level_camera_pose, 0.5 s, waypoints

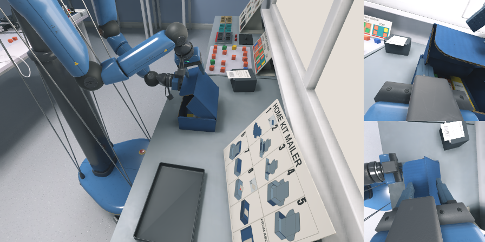R 35 469 821, 29 87 39, 96 -26 -13, 59. L 54 569 891, 99 9 -9, -9 -4 -100, 2. Base. Camera 675, -3 67 74, 100 4 0
R509617455529587539596474487059 L513642473599509491491496400002 B500500500

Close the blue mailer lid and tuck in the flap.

R514628454522589540598482487053 L514642473599510491492496400000
